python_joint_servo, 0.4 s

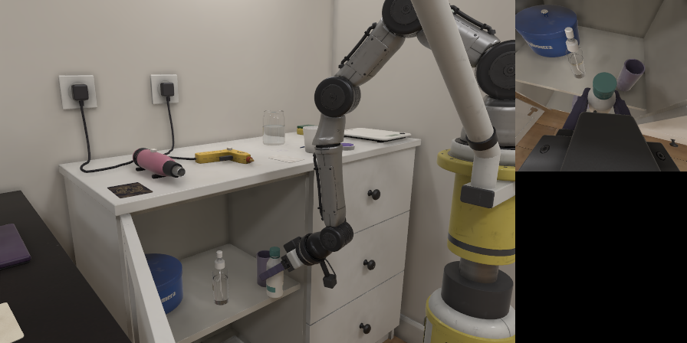R joints -24 57 74 56 14 -57 2, 423 136 96, 76 12 -64, 15 -99 0, 40. Camera -240 711 583, 75 -61 -24, -63 -78 -1
arm.servo_j([-0.419, 1.001, 1.299, 0.971, 0.241, -0.999, 0.038])
arm.gripper.move(0.040)

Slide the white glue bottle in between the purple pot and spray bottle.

arm.servo_j([-0.413, 1.020, 1.285, 0.955, 0.237, -0.987, 0.034])
arm.gripper.move(0.030)
